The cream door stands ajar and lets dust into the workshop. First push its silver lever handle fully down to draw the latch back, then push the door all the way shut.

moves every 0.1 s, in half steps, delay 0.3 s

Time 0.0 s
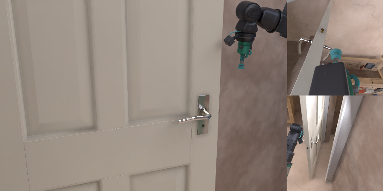C520 R582605601493600499583505444040e608566606

hold
R498502498504498502500
R494504492510494504500
R491506486518488507500
R487510481528484511500
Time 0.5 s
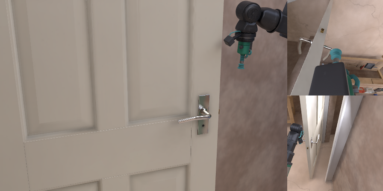C520 R582605601492600500583506445040e608566606

R485514477533480514500
R481516473539476514500
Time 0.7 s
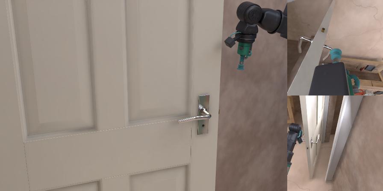C520 R581606599490599505585511449040e608566603

R477514473541474514500
R475514471541474514500
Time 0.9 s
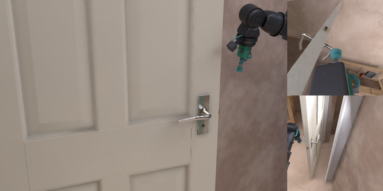C520 R580607598486598514587519455040e609567600

R473516473541472512500
R469518473544472508500
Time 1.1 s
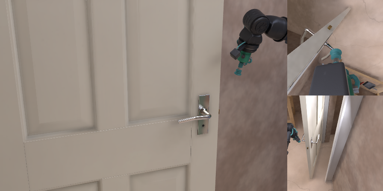C520 R577609594477593529590532470040e610572588

R461520472544470504500
R453522470544468498500
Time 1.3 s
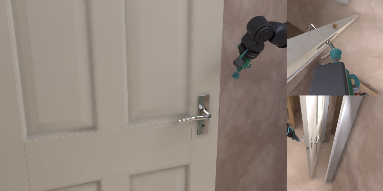C520 R574611591469586540591540485040e611576581

R444528463545460490500
R432534457545456478500
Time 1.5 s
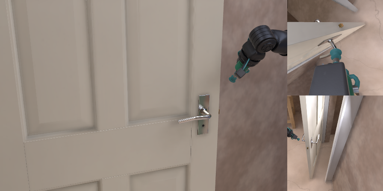C520 R570613588463578550591542501040e610580575

R424538454542454468500
R420542452538454460500
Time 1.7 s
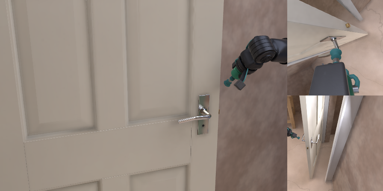C520 R566615585459572556590540516040e608583572

R424542452534456456500
R430538457532462455500
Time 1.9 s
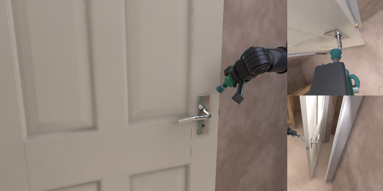C520 R558619581456566561589527536040e603589565

R440532463526468461500
R455526474517478471500
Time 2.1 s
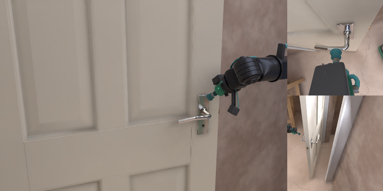C520 R550623575455564562584507554040e595593559

R477516485511488482500
R490506494
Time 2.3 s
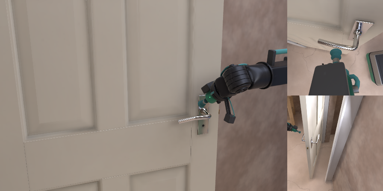C520 R542627570457564564575486564040e586597554

hold
hold
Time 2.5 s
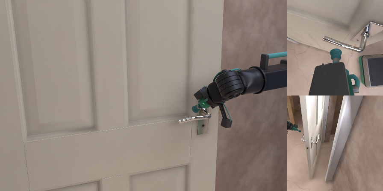C520 R538630568459564565568474568040e579600549

R498500504
R485504519
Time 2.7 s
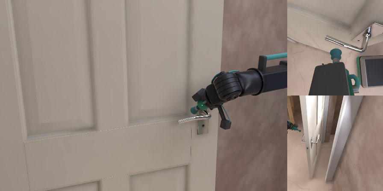C520 R538630568459564565568474568040e579600549

R474508539
R467518557
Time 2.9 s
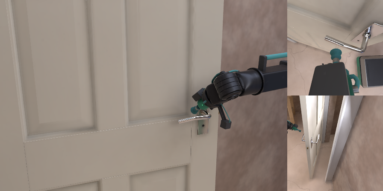C520 R538630568459564565568474569040e579600549

R465528564
R471538557
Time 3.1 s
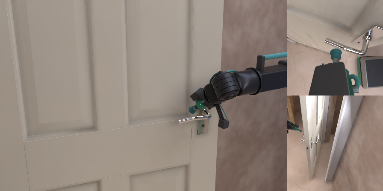C520 R536631570459564565568474569040e578600550

R480544545
R485546527
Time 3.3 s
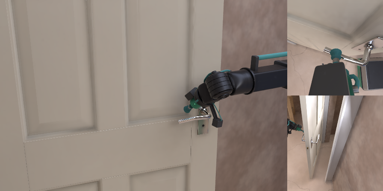C520 R532633577459564565568474568040e575602555

R489546512
R492548502
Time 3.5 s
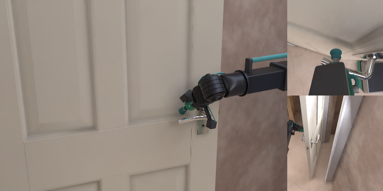C520 R528639584459564565568474568040e571607563

R494548498
R500548500
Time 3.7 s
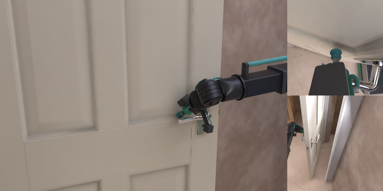C520 R527644585459564565568474568040e570612564

R506548502
R512546505
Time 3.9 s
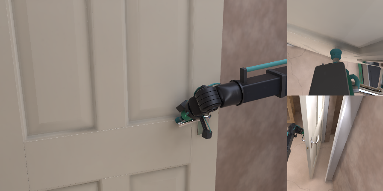C520 R527648585459564565568474568040e570614564

R514536507
R509522512500498500500
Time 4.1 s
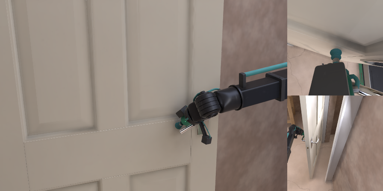C520 R527653585459564565568474569040e569618564

R499508522500496500500
R490506540502492500500
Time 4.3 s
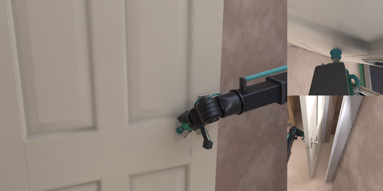C520 R528657586459565565568474569040e570622564

R483504557502488502500
R479504573500486502500
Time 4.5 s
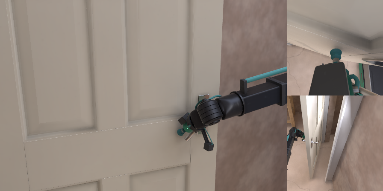C520 R528658587459565564567474569040e571624566

R472504585502484502500
R468502593502482502500
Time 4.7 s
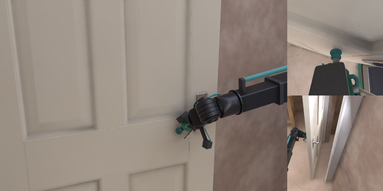C520 R526658593457565563564474572040e570624572

R464502592500480502500
R462500588500482502500
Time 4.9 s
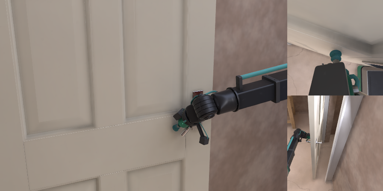C520 R523659601454565560561474575040e569624580

R460500582502482502500
R460500576502484502500
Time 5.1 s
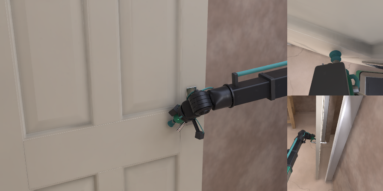C520 R520659609451565558557474578040e568624585

R465500568502486502500
R471500555502488502500
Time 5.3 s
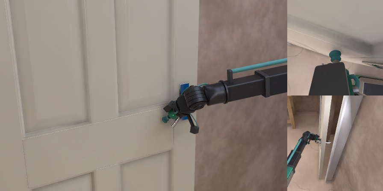C520 R514659620446565553550474583040e565624599

R478500543502490502500
R485500531
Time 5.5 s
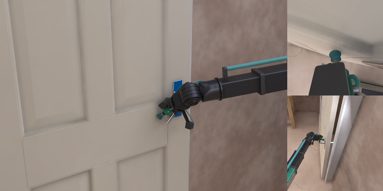C520 R510659627443565550545474585040e562624607

R489500524502496502500
R493500516
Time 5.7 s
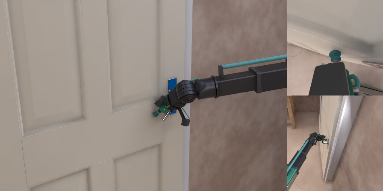C520 R507659631442565549543474587040e561624609

R495502516
R493502516
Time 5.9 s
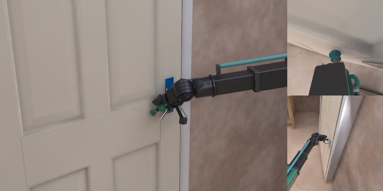C520 R505659634441565547541474587040e558625613

R493504516
hold
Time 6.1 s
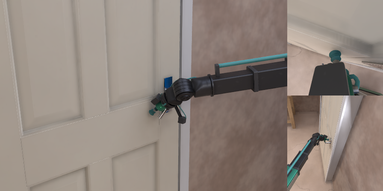C520 R504659635440565547541474588040e558625615

hold
R494490506500498502500
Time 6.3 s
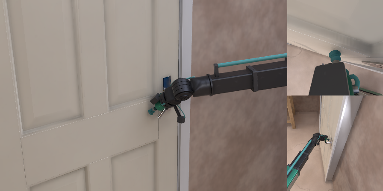C520 R504659636440565547541474587040e557625615

R490476506
R488462505
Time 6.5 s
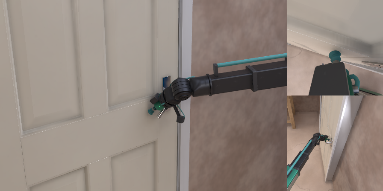C520 R503659636440565547541474587040e557625616

R490456504
R496456502
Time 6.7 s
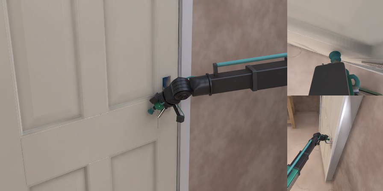C520 R503657636440565547540474588040e556623616

R500454500
R504456496
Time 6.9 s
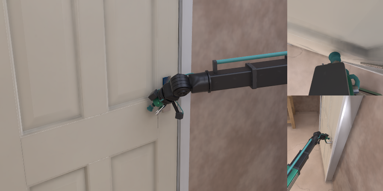C520 R502653636440565547540474588040e556619615

R508454490
R519446485
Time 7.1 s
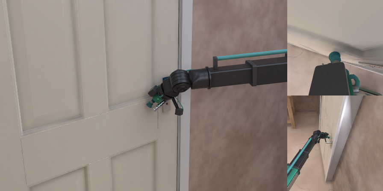C520 R502650635440565547540474588040e556618615

R529436477
R542428466
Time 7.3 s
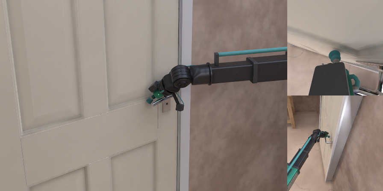C520 R503644635440565547540474588040e557612614

R552424456
R558424453
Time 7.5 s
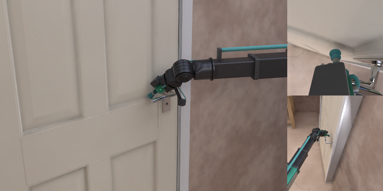C520 R505639633440565547540474588040e558609614

R556432455
R548446462
